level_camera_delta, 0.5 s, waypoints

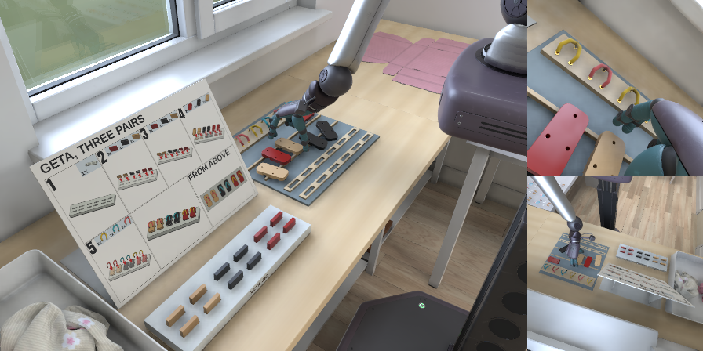R 70 664 1011, 0 100 1, -79 0 61, 94, tips 15 -8 124, 23 102 125, 7 101 125, -10 40 66, -21 39 59. Base. Camera 703, 0 61 79, 100 0 0

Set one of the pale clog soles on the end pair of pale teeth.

R500512499500500500499t500501500m500500500r500500499l500500500 B500500500
